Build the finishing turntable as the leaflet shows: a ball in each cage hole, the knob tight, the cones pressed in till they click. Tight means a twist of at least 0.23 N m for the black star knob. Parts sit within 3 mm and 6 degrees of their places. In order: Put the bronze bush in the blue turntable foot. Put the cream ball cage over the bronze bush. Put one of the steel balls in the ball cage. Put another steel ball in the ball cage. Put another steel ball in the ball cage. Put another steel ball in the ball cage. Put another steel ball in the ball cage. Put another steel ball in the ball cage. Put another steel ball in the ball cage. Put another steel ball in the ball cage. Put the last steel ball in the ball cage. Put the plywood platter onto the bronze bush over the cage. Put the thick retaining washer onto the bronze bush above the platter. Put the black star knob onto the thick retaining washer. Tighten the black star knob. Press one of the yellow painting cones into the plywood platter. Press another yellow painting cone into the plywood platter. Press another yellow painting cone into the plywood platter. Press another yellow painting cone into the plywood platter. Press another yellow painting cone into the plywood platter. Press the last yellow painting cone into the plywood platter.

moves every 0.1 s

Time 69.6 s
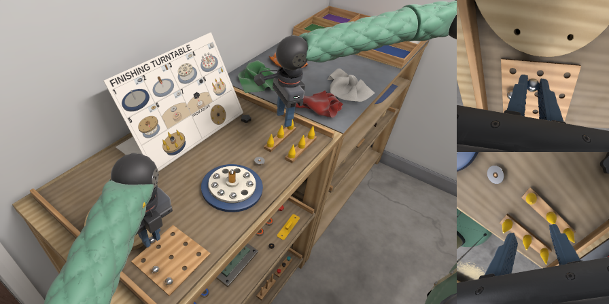C542 R542661467500600500471500596048e666591492 L457677372500600500573500568016e449625247

L532489539500496500500e489509550
L533490539500496500500e491509552
L534491539500497500500e493509554
L533491538501497500500e495506553
L534491539501496500500
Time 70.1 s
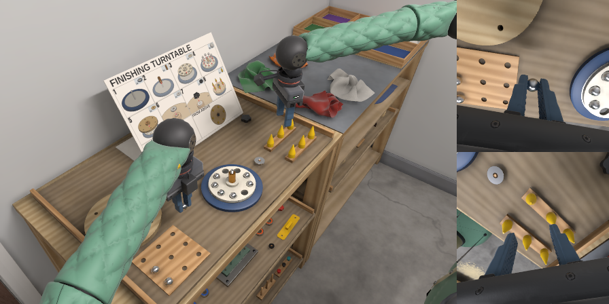C542 R542661467500600500471500596048e666591492 L472673392500600499569500572016e445628272

L534491540500496500500
L534491541500496500500
L534492540500496500500
L534491539501496501500
L533492539501496501500
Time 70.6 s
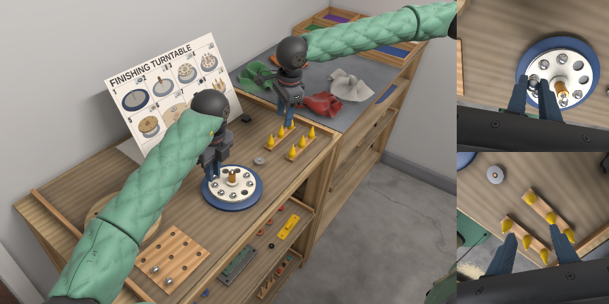C542 R542661467500600500471500596048e666591491 L492668416500600500562500578016e446630301

L532497539500496500500
L532504537500496500500
L525516528501497500500
L517525519501497500500
L508522509
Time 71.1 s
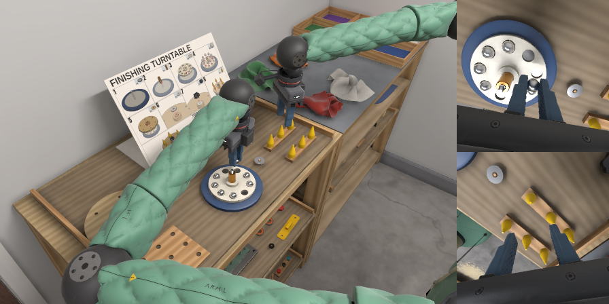C542 R543661467500600500471500596048e666591491 L506674433500600500557500582016e451635322

L503511502
L501504498
hold
hold
hold
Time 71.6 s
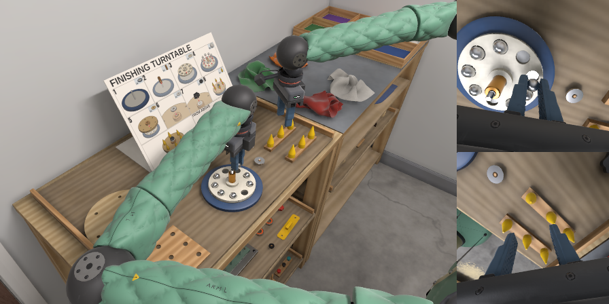C542 R543661467500600500471500596048e666591491 L507678434500600500557500583016e451637322

L500499500
hold
L500499499
hold
hold
hold
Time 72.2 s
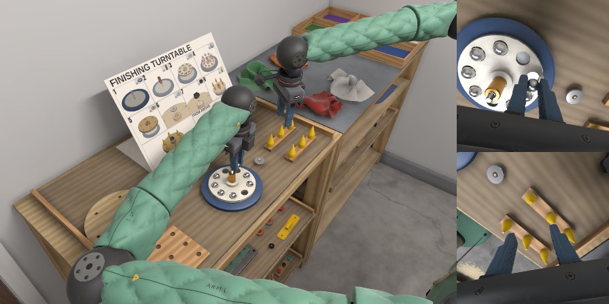C542 R543661467500600500471500596048e666591491 L506678434500600500556500583016e451637322

L500504499
L500510500
L501509500
L501505499500500500515
L501502499500500500510
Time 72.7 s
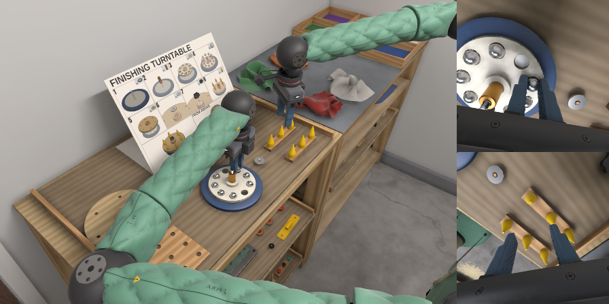C542 R543661467500600500471500596048e666591491 L506682434500600500556500583016e451639322

hold
hold
L500497499
L500491499
L501482499
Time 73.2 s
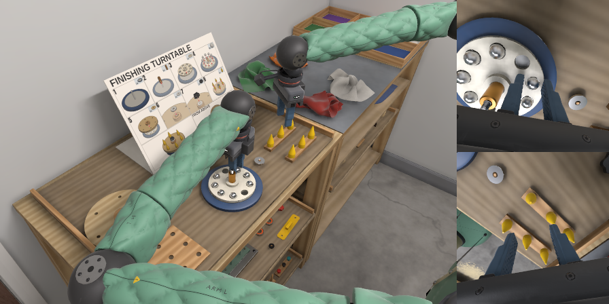C542 R543661467500600500471500596048e666591491 L506681434500600500556500583026e451638322

L500468498
L498458494500500500507
L492457484
L486463475
L479477466e491488469
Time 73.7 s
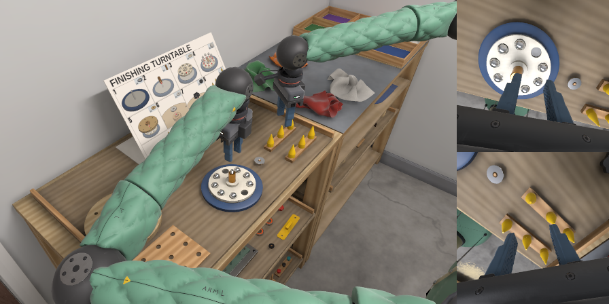C542 R543661467500600500471500596048e666591491 L503662428500600500556500583033e448629317

L475490459
L474501456
L474506456
L475507457
L475508457
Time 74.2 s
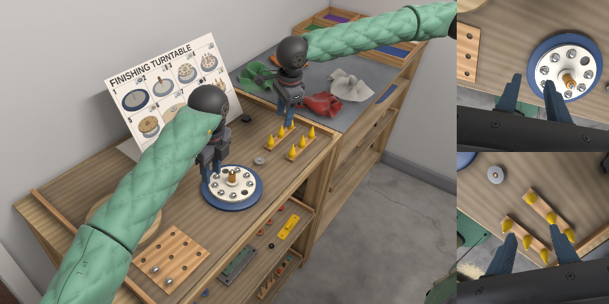C542 R542661467500600500471500596048e666591491 L488662405500600500557500583033e444627289

L476508458
L475507457
L475507457
L475507457e506494453
L475507457e508493454
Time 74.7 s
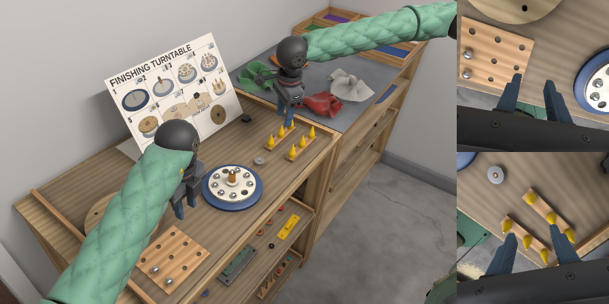C542 R542661467500600500471500596048e666592491 L474667381500600500556500583033e446625259

L476507458e510494456
L475510458e511492455
L476512459
L480517465
L485520474
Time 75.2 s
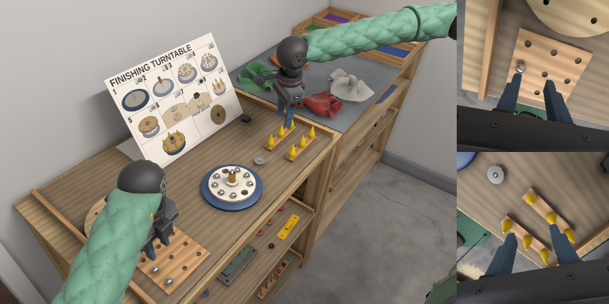C542 R542661467500600500471500596048e666592491 L460674360500600500557500582033e453621234

L492517486
L498511495
hold
hold
L502498500
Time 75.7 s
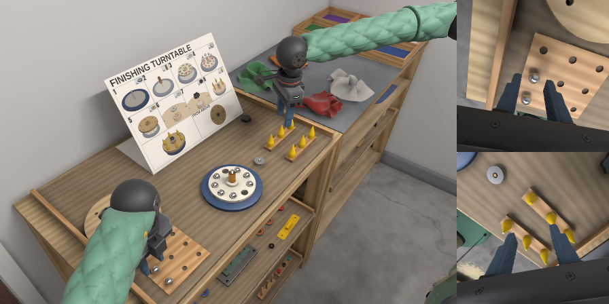C542 R542661467500600500471500596048e666592491 L458680356500600500556500583033e455621230

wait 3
L502498500
L503497500
hold
hold
L501499500
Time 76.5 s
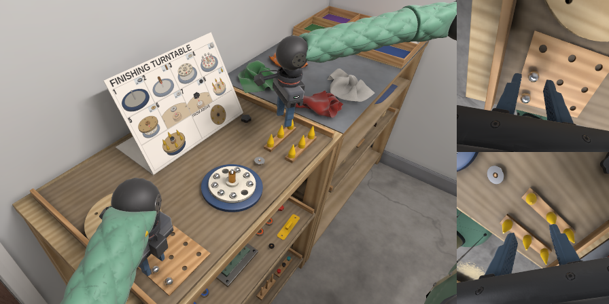C542 R542661467500600500471500596048e666592491 L459680356500600500556500583033e455621230

hold
L502503500
L502510501
L502513501
L501511501
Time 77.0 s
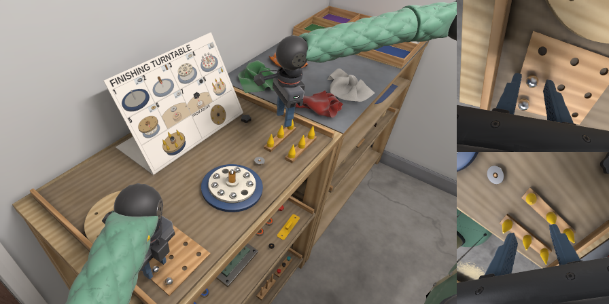C542 R542661467500600500471500596048e666592491 L459685356500600500557500583033e454622231

L501506500
hold
hold
L501498500500500500466
L501498500
hold
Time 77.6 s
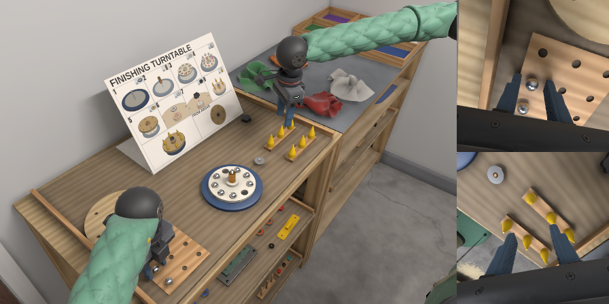C542 R542661467500600500471500596048e666592491 L459686356500600500556500583032e454622231

hold
hold
hold
hold
L501493499
L502488502
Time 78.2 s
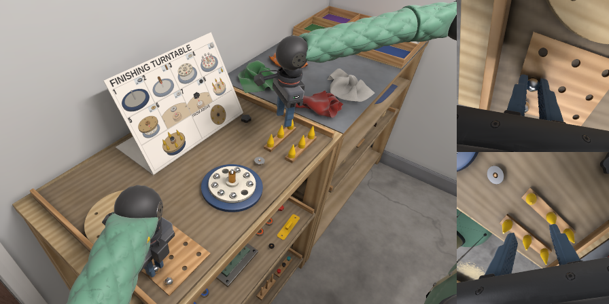C542 R542661467500600500471500596048e666592491 L459685356500600500556500583016e454622231

L509481515500496500500
L517478529500493500500
L522481541500492501500
L524488545500491501500
L525492547500491500500e486511557
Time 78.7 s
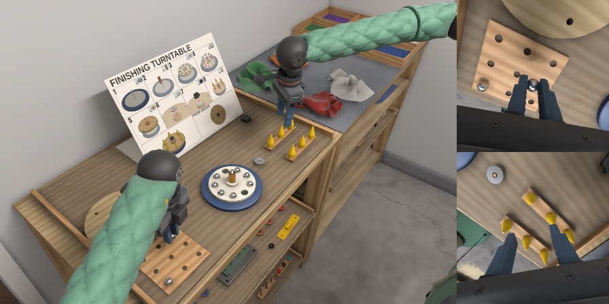C542 R542661467500600500471500596048e666592491 L468677375500600500544500590016e449626248

L526493548500491500500
L526493547500492500500
L526493547501492500500
L526493547501491500500
L526494546500491501500
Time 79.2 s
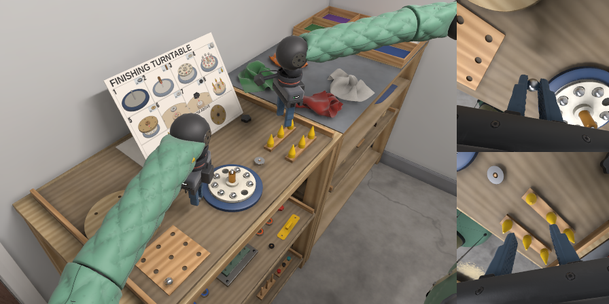C542 R542661467500600500471500596048e666592491 L482674401500600500529500596016e445631279

L526494547500491501500
L525493546501491500500
L525494546501491500500
L525497546500492500500
L523504540500492500500
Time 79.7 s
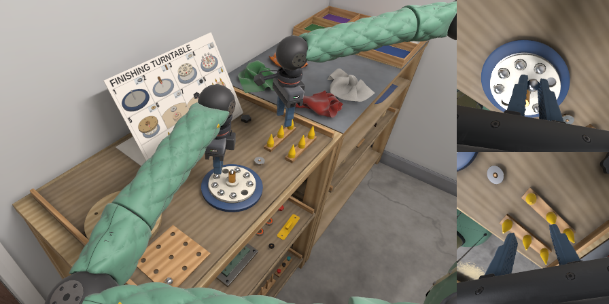C542 R542661467500600500471500596048e666592491 L495673427500600499513501599016e448634309

L519511532501493500500e511507539
L511512518
L503508505
L500504498
hold
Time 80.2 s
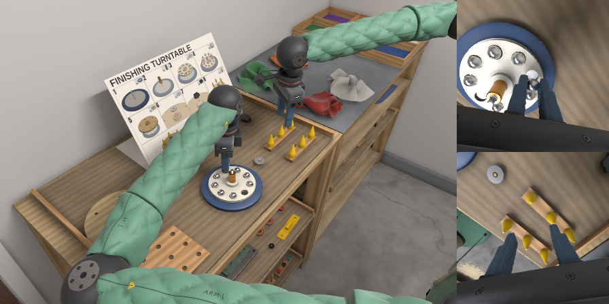C542 R543661467500600500471500596048e666591491 L498678434500600500508500600016e450637318

hold
hold
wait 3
L500498498
hold
hold
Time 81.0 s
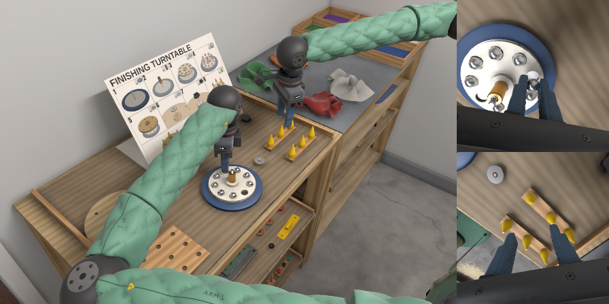C542 R543661467500600500471500596048e666591491 L498678433500600500508500600016e450637318

hold
L501505500
L501510500500499501500
L501509499
L501505499500500500515
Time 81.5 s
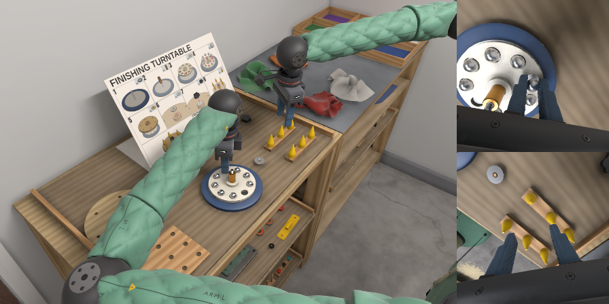C542 R542661467500600500471500596048e666591491 L498681434500600500507500600016e450638318

L501503499500500500510
L501500499500500500500
hold
hold
hold
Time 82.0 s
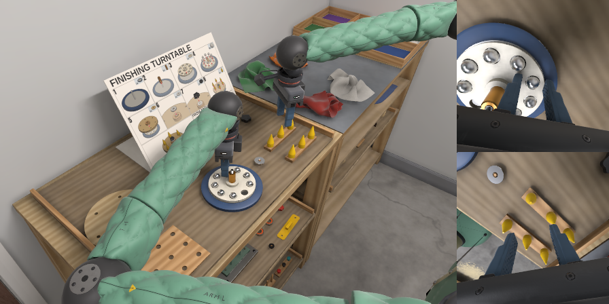C542 R543661467500600500471500596048e666591491 L498682434500600500507500600031e450639318

L500499499500500500505
hold
L501497499
L501490500
L501481499
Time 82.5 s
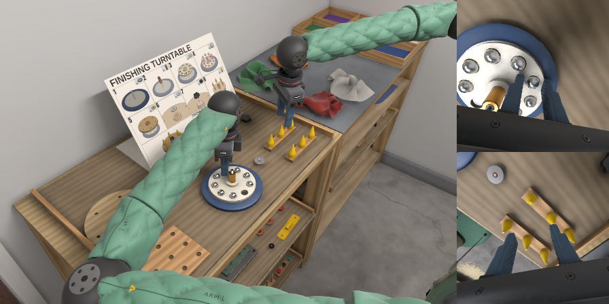C542 R542661467500600500471500596048e666591491 L498681434500600500507500600026e450638318

L500467496
L498456491500500500507
L493456478
L488465465
L484482455
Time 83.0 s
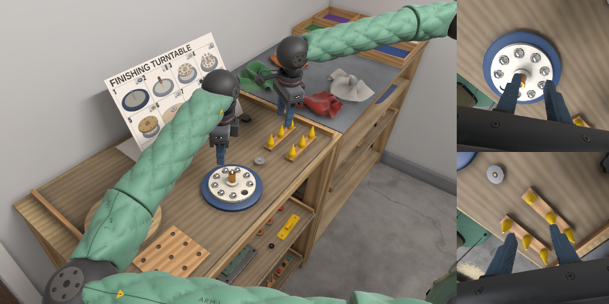C542 R543661467500600500471500596048e666591491 L495662425500600500507500600033e447629310

L482495449
L482505448
L482507448
L482508448
L483508449
